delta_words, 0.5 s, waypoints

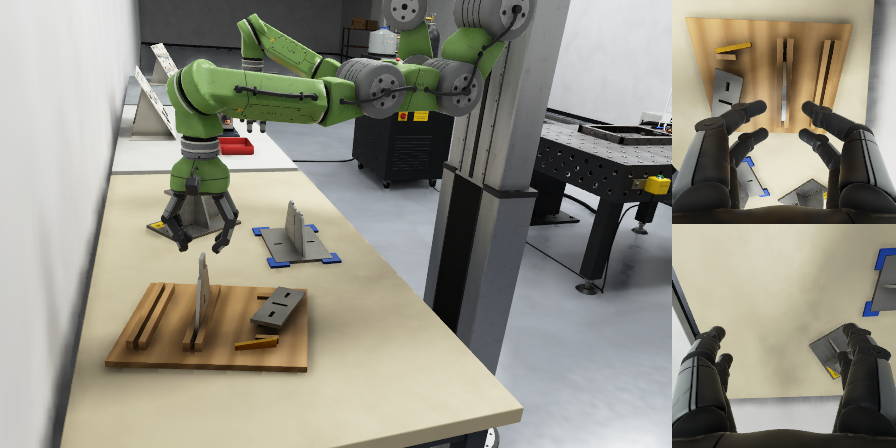R -224 303 1515, 0 100 0, 30 0 -95, 126, tips 18 -74 147, 18 74 147, -18 74 147, -18 -74 147. L -203 370 811, 0 100 0, -100 0 -6, 38, tips 19 27 146, 18 -27 146, -18 -27 146, -18 27 146. Base. Camera 539, 3 37 93, 100 -8 0

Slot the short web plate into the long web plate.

R away 1 L down 40 tipaway 0 close 17t500490500i500508500m500507500r500492500 B500500500
